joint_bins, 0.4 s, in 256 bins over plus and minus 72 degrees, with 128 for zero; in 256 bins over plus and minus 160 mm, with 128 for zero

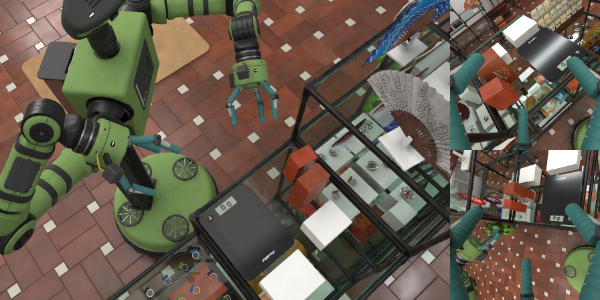R joints 60 116 12 123 -58 91 53, 276 -343 361, 81 -1 -59, -19 -95 -25, 102. L joints 83 18 -58 108 -101 57 24, 451 -153 224, 23 -87 -43, -93 -32 16, 102. Torso joints 880. Camera 445 -636 1077, -7 42 -90, 99 11 -3

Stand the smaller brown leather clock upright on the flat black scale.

128 128 128 128 128 128 128 255 127 119 119 119 106 135 160 255 128
